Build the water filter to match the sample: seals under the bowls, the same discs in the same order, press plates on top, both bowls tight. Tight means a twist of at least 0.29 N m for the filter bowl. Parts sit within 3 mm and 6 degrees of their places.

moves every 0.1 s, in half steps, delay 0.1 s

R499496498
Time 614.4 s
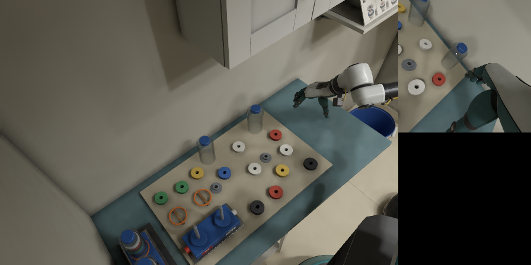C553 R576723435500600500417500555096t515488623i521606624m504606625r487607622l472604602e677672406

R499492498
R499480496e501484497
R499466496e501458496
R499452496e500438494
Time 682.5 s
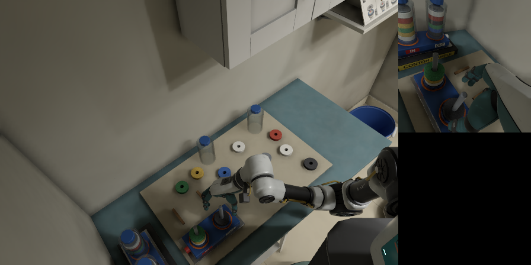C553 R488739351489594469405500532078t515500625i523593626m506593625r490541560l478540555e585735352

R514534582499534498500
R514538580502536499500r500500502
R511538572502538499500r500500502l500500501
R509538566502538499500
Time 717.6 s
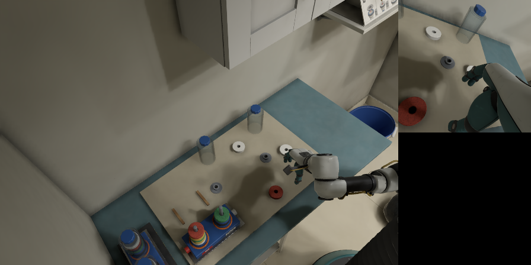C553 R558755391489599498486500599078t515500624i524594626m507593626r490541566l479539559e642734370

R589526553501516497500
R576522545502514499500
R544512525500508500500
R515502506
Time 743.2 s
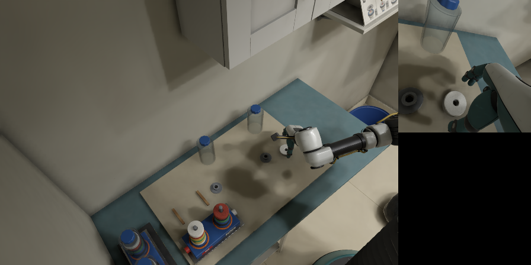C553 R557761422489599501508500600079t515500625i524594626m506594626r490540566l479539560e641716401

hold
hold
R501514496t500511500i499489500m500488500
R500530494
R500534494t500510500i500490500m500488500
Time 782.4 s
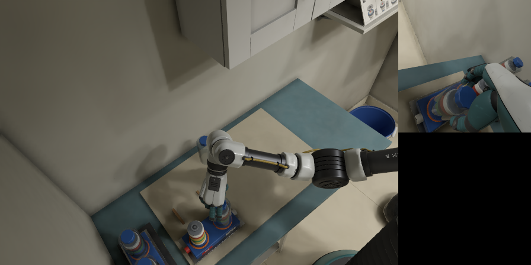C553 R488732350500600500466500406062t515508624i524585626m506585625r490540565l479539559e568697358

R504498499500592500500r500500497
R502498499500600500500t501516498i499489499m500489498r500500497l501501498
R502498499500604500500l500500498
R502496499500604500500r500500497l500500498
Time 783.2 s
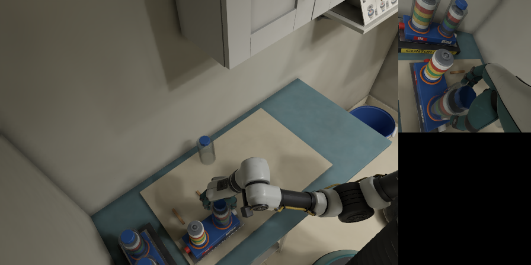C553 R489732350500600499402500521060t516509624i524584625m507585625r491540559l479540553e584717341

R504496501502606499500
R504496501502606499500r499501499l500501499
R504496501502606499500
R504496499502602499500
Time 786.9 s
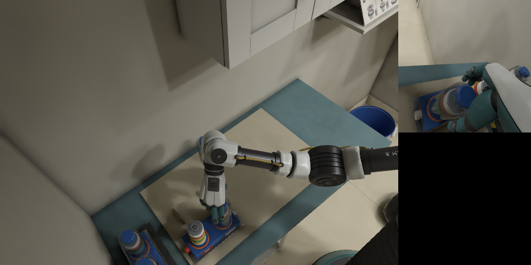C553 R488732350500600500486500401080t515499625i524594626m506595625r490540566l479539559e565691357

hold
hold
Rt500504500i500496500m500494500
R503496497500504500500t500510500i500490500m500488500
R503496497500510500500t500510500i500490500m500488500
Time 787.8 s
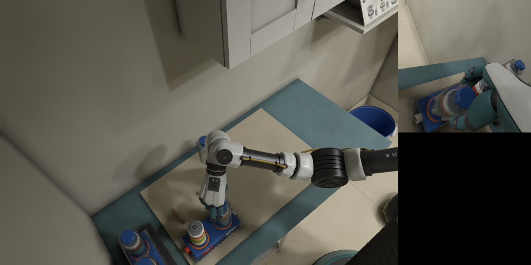C553 R488732349500600500471500404062t515507625i524584626m507585626r490540566l479539559e568697358

R503498501500592500500t502517499i499494500m499491499
R502498499501602502500t502515499r500500497
R504498499503606501500t501515498i499491499m499488498r500500497l501500498
R504498499502604499500r500500497l500500498
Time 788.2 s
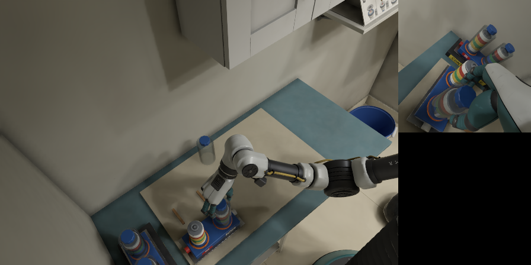C553 R488732350500600500419500442061t516510625i524585626m506585626r490540563l479539557e580712355

R502498499500604500500i499490499m500488498r500500497l500500498
R502496499500606500500m500489498r500500497l500500498
R504496501502604499500
R504496501502604499500t500516499i499492500r500501498l500501498
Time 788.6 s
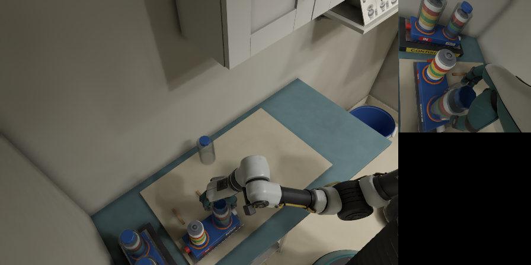C553 R488732350500600499401500514060t516509624i524584625m506584625r490540560l479539554e584718340

R504496499502604499500
R504496499502606499500
R504496499502606499500t499517499m500491499r499501499l500501499
R504496499502602499500
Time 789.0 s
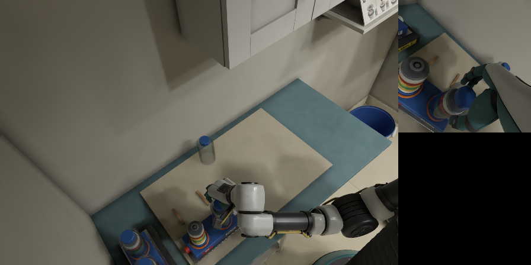C553 R489732350500600499438500578060t517509625i524584626m506584625r491540558l479540552e580711328

R504496499502590499500
R504496499500582500500r500501499l500501499
R504496501500558500500
R504496501500528500500
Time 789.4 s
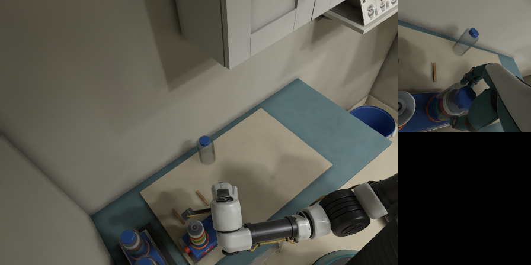C553 R489732350500600500501500600060t516509625i524584626m506584625r490541557l478541552e569696326

Ri499494499r500502499
hold
hold
R504496499500498500500t500513499i499496500m500494499
R504496499500496500500t500504500i500499500m500498500r500499500
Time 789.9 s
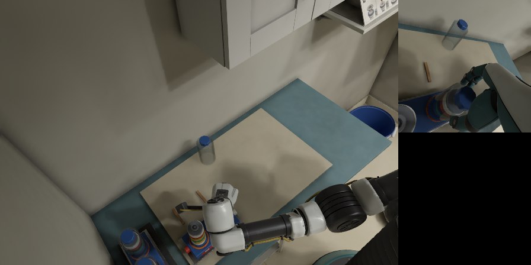C553 R489732350500600500513500599060t516508625i524583625m506583625r490543556l478542551e566691326

R504496499500490500500t500499500i500501500m500501500
R504496499501478502500t500497500i500503500m500504500
R504496499501452502500t499495500i500507500m500507500r500500501
R504498499500428500500t498491500i500510500m500510500r500499504l500499501
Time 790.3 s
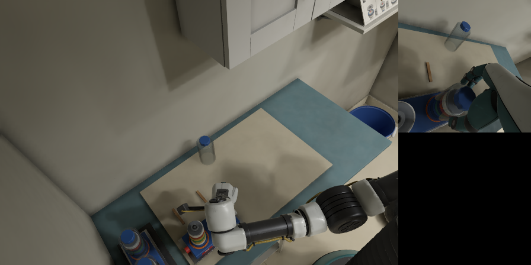C553 R489732350500600500506500600064t517505625i524585625m507585625r490542556l478542551e568694326

R502498499500412500500t499493500l501498505
R501498497500400500500t499498500i499504500m500504500r500498507l500498504
R502496499501398502500l501498506
R502496499501394502500r500500504
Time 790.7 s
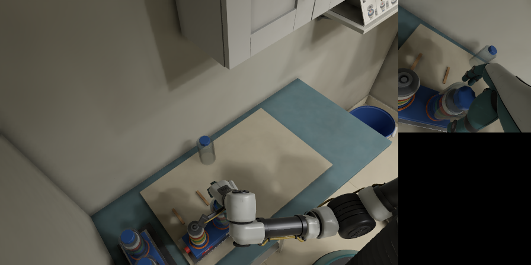C553 R489732350500600499448501585082t515498625i524594625m507594625r490541561l478540555e578709328

R501496497500396500500r500500502l501500504
R501496497500394500500r500500502l500500502
R501496497500394500500
R501496497500396500500
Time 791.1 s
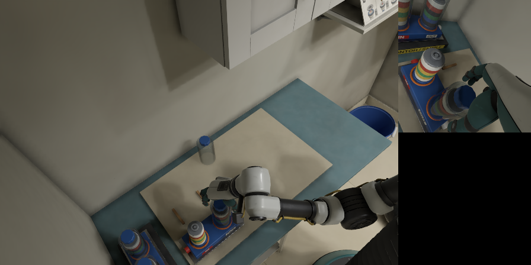C553 R489732350501600500403500525081t515499625i523595625m507595626r490540565l479539559e584717337

R501498497500396500500
R501496497498394501500
R503496497497396499500
R503496497497394499500
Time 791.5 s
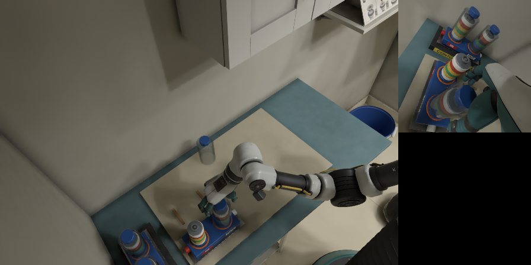C553 R488732350500600501412500452081t515499625i523595625m507595626r490540566l479539560e581714353

R503496497497404499500
R501494497497418499500
R504494499500428500500
R504494499500446500500
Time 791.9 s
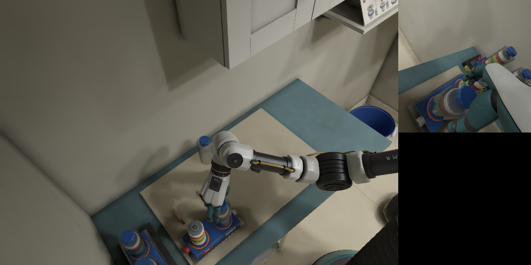C553 R488732350500600500462500407081t515499625i523595625m507595626r490540566l479539560e570700358

R505494496500474500500
hold
R504496499500500500500
hold
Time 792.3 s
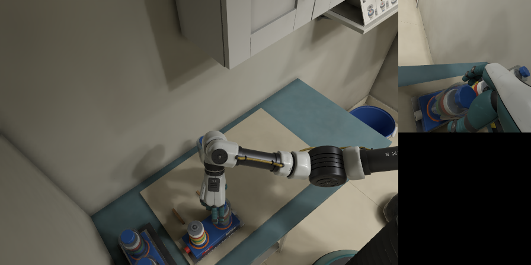C553 R488732349500600500486500401081t515499625i523595625m507595626r490540566l479539560e565692357

hold
Rt500505500i500494500m500494500
R503496497500502500500t500511500i500488500m500488500
R503496497500508500500i500488500m500488500
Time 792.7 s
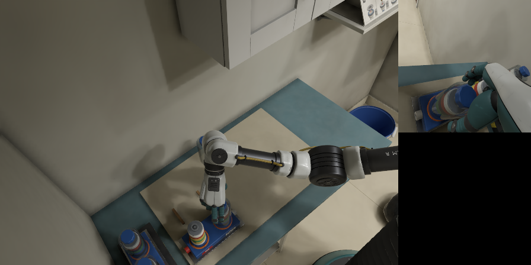C553 R488732350500600500486500401078t515500625i523593625m507593626r490540566l479539560e565691357

R504498499500520500500t500510500i500488500m500488500
R504498501500542500500t500499500i500499500m500499500
R504498501500564500500t501506500i499498500m500497499r500500499l500500499
R503498503500580500500t502513499i499495499m499495498r500500497l501500497
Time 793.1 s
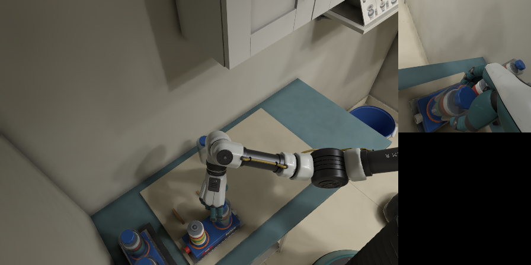C553 R488732349500600500470500405062t514507625i524584625m507584626r490540566l479539560e569698358

R503498501500594500500t502517499i499492500m499491498
R504498499500602500500i499490500r500500497l501501497
R504496499500604500500t501516498i499487499m500488498r500500497l501501497
R502498499502606499500
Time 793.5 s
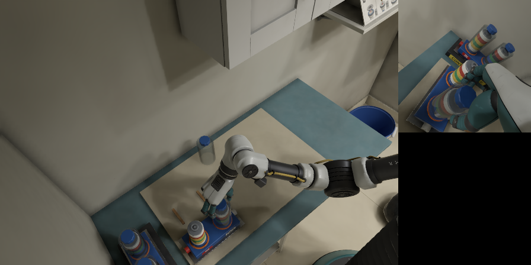C553 R488732350500600500419500442060t515510625i524585625m506585625r490540563l479539557e580712355

R502498499502604499500i499488499r500500497l500500498
R504496499502604499500t500517499r500500497l500500498
R506496500502606499500
R504496501502606499500
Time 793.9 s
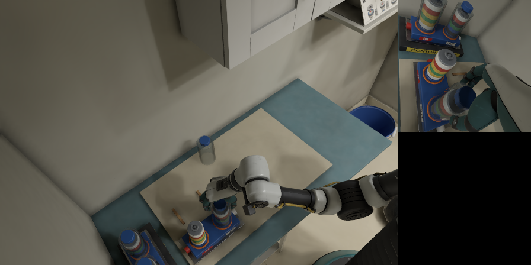C553 R488732350500600499401500514060t516509624i524584625m506584625r491540559l479540554e584718340

R504496499502604499500m500490499r499501498l500501499
R504496499502606499500
R504496499502604499500
R504496499502600499500r500502499l500501499
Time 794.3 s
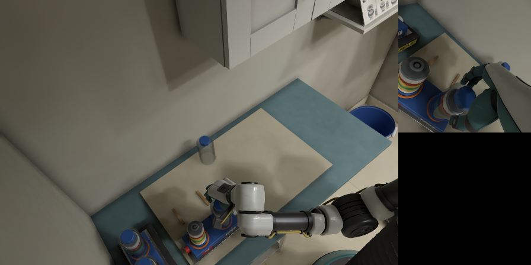C553 R489732350500600499438500579060t516508625i525583625m507583625r490541557l479541552e580711329

R504496499502592499500
R504496499500582500500
R506496498500560500500
R506496498500528500500
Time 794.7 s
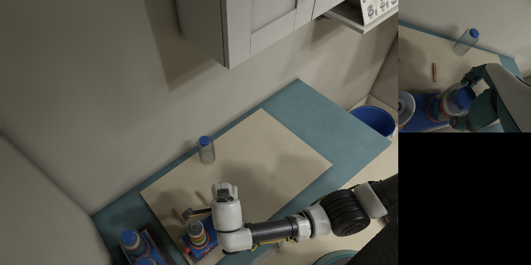C553 R489732350500600500500500600060t515508625i524583625m507583625r490542556l478542551e569696326

hold
R504496499500500500500
hold
hold
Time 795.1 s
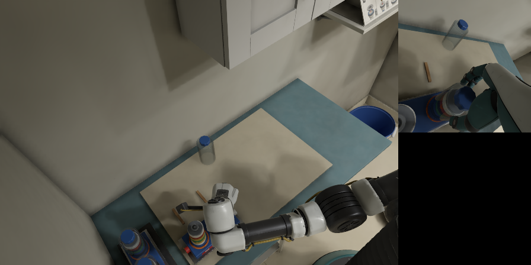C553 R489732350500600500513500599060t516508625i524583625m507583625r490543556l478542551e566691326

Rt500513499i499494500m500494499
R504496499500496500500t500504500i500498500m500498500
R504496499500490500500t500499500i500501500m500501500
R504496499500480500500t500497500i500503500m500504500
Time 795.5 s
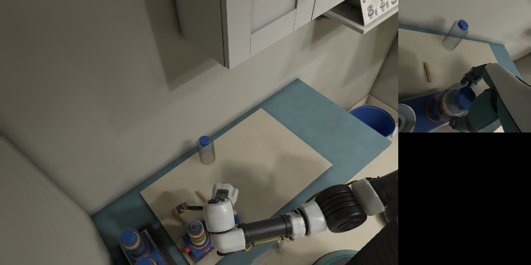C553 R489732350500600500511500599062t516507625i525583625m507583626r490543556l478542551e566691326

R503498497500454500500t499495500i500507500m500507500
R501498497500428500500t498491500i500511500m500511500r500498503l500500503
R502498499501410502500t499494500i499508500m500508500r500498506l500499503
R502496499501402502500t499498500r500498505l501498506
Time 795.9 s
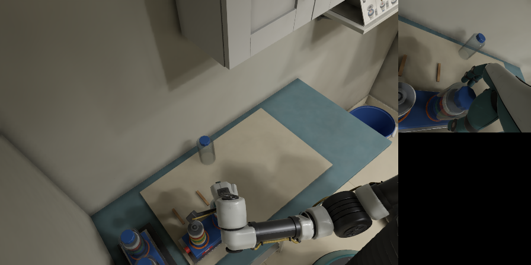C553 R489732350500600500472500596079t515499625i525593625m507592626r490541558l478542553e572702326

R504496499500398500500l500499503
R502496499500396500500r500500502l500500503
R501496497500396500500t500501500r500500502l500500502
R501496497500396500500r500500502
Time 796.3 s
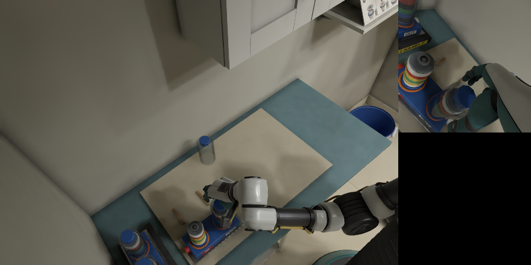C553 R489732350500600500415500552081t515499625i524594625m507594626r490540562l478540557e582715331

R501496497500394500500r500500502
R501496497498394501500r500500502l500500501
R501498497498396501500r500500502
R501498497498396501500
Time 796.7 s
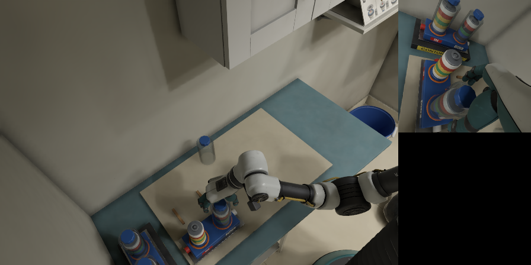C553 R489732350500600501402500479080t515499625i524594625m507594626r490540565l478540559e583717345

R503496497500396500500l501499501
R503496497499396498500
R503494497497404499500
R503494497497420499500
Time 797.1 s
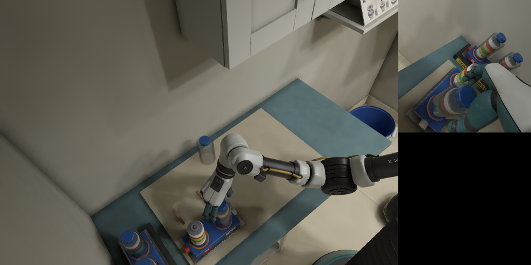C553 R488733350500600501443501418080t515499625i524594625m507594626r490540566l479539560e576708357

R504496499499430498500
R504496499500446500500
R504494499498472501500
hold
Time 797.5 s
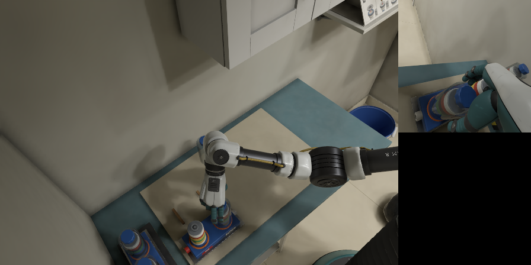C553 R488733350500600500485500401080t515499625i524594625m507594626r490540566l479539560e566693357

hold
hold
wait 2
Rt500511500i500488500m500489500
R503496497502504499500
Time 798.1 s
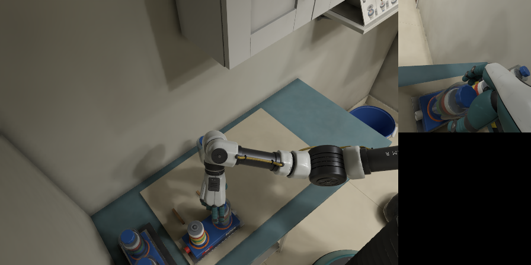C553 R488732350500600500486500401080t515499625i524594625m507594626r490540566l479539560e565692357

R503496497502510499500t500510500i500489500m500489500
R504496499500520500500t500509500i500501500m500500499
R503496501500542500500t501502500i500499500m500498499
R503496501500564500500t502509500i499495500m499495499r500500498l500500498
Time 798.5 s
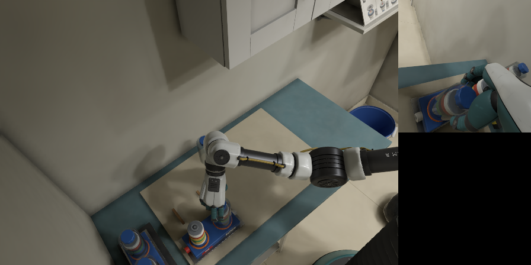C553 R488732349500600500478500402062t514508625i524585626m507585626r490540566l479539560e567695357

R503496497501578502500t502513499i499489500m499490499r500500497
R503496497501592502500t502515499l501500497
R503498497500600500500t501516498i499489499m500489498r500500497
R504498499500604500500r500500497l501501497
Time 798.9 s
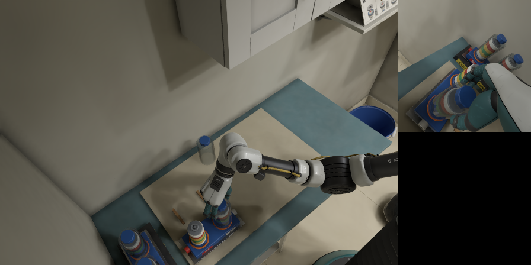C553 R488732350500600500431500428060t515510625i524585626m506585625r490540564l479539558e577709357

R504496499500606500500r500500497
R504496499500606500500m500491499r500500497l500500498
R504496499502604499500r500500497l500500498
R504496499502604499500
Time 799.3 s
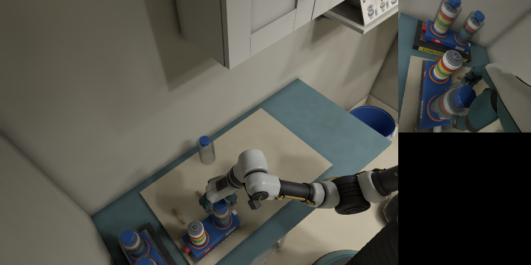C553 R489733350500600499400500496060t515510624i524585625m506584625r490540560l479540555e584718344

R502496499502604499500r500501498l500501498
R504496499502606499500
R504496499502606499500
R504496499502606499500r499501499l500501499
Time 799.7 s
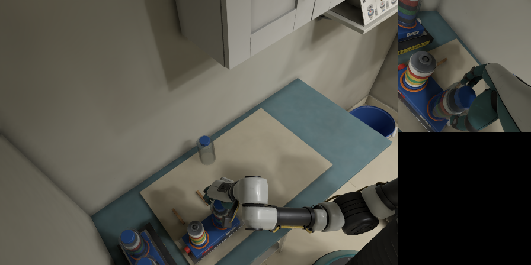C553 R489733350500600499424500565060t516509624i524584625m507584625r491540558l479540552e582714330

R504496499502600499500
R504496499500590500500
R502496499500582500500r500501499
R504496501500558500500
